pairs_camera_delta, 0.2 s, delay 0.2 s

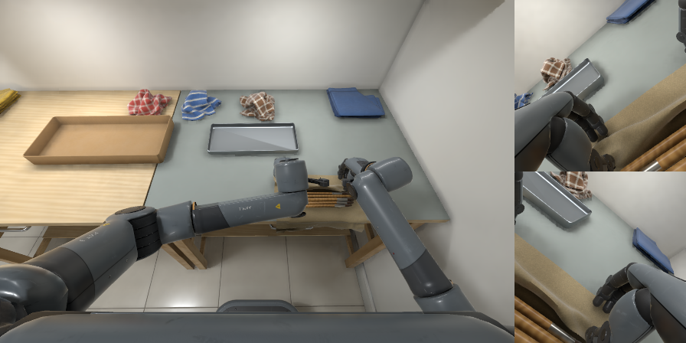R 293 35 730, 0 58 81, 0 -81 58, 29, tips 17 25 123, 26 70 124, 6 71 124, -13 40 66. L 96 34 730, 0 58 81, 0 81 -58, 28, tips 17 -26 123, 26 -69 124, 6 -71 124, -13 -40 66. Base. Head 0 54. Camera 629, 0 -58 -81

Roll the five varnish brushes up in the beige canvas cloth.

R: position x=+0 y=+3 z=+1 rotation rx=-0.2 ry=+0.0 rz=+0.0 grip=+2 thumb thumb_x=+0 thumb_y=-1 thumb_z=+1 index index_x=+0 index_y=+1 index_z=+0 middle middle_x=+0 middle_y=-2 middle_z=+0 ring ring_x=+0 ring_y=+0 ring_z=+1 | L: position x=+0 y=+2 z=+0 rotation rx=-0.2 ry=-0.1 rz=+0.0 grip=+4 thumb thumb_x=+0 thumb_y=+2 thumb_z=+1 index index_x=+0 index_y=-2 index_z=+0 middle middle_x=+0 middle_y=+1 middle_z=+0 ring ring_x=+0 ring_y=+0 ring_z=+1
